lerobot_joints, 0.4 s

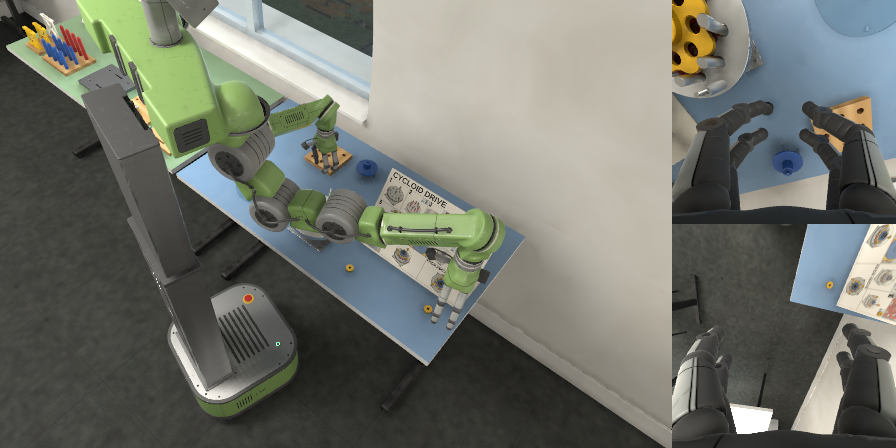R joints 57 26 64 25 114 155 27, 371 -648 429, 0 0 -100, 87 49 0, 126, tips 18 -74 147, 18 74 147, -18 74 147, -18 -74 147. L joints -10 3 35 56 142 115 55, 522 115 151, 0 -1 -100, 12 99 -1, 39, tips 19 28 146, 18 -27 147, -18 -27 147, -18 27 147. Torso joints 840. Base. Camera -237 -977 1462, 38 50 -78, 82 -57 4
{"right_j1.pos": 57.2, "right_j2.pos": 26.3, "right_j3.pos": 64.1, "right_j4.pos": 25.1, "right_j5.pos": 113.9, "right_j6.pos": 155.0, "right_j7.pos": 27.3, "right_grip.pos": 100, "right_thumb_x.pos": 18.4, "right_thumb_y.pos": -73.8, "right_thumb_z.pos": 146.7, "right_index_x.pos": 18.4, "right_index_y.pos": 73.7, "right_index_z.pos": 146.7, "right_middle_x.pos": -18.4, "right_middle_y.pos": 73.7, "right_middle_z.pos": 146.7, "right_ring_x.pos": -18.4, "right_ring_y.pos": -73.7, "right_ring_z.pos": 146.7, "left_j1.pos": -10.2, "left_j2.pos": 3.0, "left_j3.pos": 34.7, "left_j4.pos": 56.3, "left_j5.pos": 142.3, "left_j6.pos": 114.9, "left_j7.pos": 55.0, "left_grip.pos": 31, "left_thumb_x.pos": 18.7, "left_thumb_y.pos": 27.5, "left_thumb_z.pos": 146.4, "left_index_x.pos": 18.4, "left_index_y.pos": -27.0, "left_index_z.pos": 146.9, "left_middle_x.pos": -18.4, "left_middle_y.pos": -27.0, "left_middle_z.pos": 146.7, "left_ring_x.pos": -18.4, "left_ring_y.pos": 27.4, "left_ring_z.pos": 146.9, "t1.pos": 840.4, "forward.pos": 0.0, "left.pos": 0.0, "turn_left.pos": 0.0}

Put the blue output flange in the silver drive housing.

{"right_j1.pos": 56.9, "right_j2.pos": 27.3, "right_j3.pos": 62.6, "right_j4.pos": 25.3, "right_j5.pos": 114.2, "right_j6.pos": 154.5, "right_j7.pos": 28.0, "right_grip.pos": 100, "right_thumb_x.pos": 18.4, "right_thumb_y.pos": -73.8, "right_thumb_z.pos": 146.7, "right_index_x.pos": 18.4, "right_index_y.pos": 73.6, "right_index_z.pos": 146.7, "right_middle_x.pos": -18.4, "right_middle_y.pos": 73.6, "right_middle_z.pos": 146.7, "right_ring_x.pos": -18.4, "right_ring_y.pos": -73.6, "right_ring_z.pos": 146.7, "left_j1.pos": -10.3, "left_j2.pos": 3.9, "left_j3.pos": 34.1, "left_j4.pos": 55.6, "left_j5.pos": 142.4, "left_j6.pos": 114.5, "left_j7.pos": 55.3, "left_grip.pos": 30, "left_thumb_x.pos": 18.9, "left_thumb_y.pos": 27.0, "left_thumb_z.pos": 147.2, "left_index_x.pos": 18.4, "left_index_y.pos": -26.7, "left_index_z.pos": 146.4, "left_middle_x.pos": -18.4, "left_middle_y.pos": -26.8, "left_middle_z.pos": 146.2, "left_ring_x.pos": -18.4, "left_ring_y.pos": 27.4, "left_ring_z.pos": 147.0, "t1.pos": 840.4, "forward.pos": 45.2, "left.pos": -18.6, "turn_left.pos": 0.0}
